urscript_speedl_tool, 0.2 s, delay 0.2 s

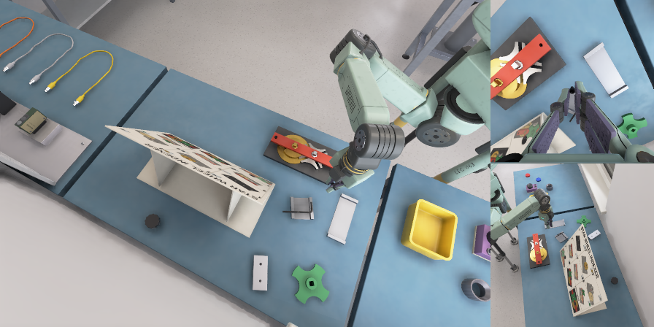R 262 662 230, -1 100 0, 45 0 -89, 8. Base. Camera 776, 2 92 40, 100 -2 0

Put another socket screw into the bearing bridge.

speedl(in_tool([0.034, -0.022, -0.001, 0.00, 0.00, 0.00]), a=5)
rq_move(242)
set_base([0.000, 0.000, 0.00])
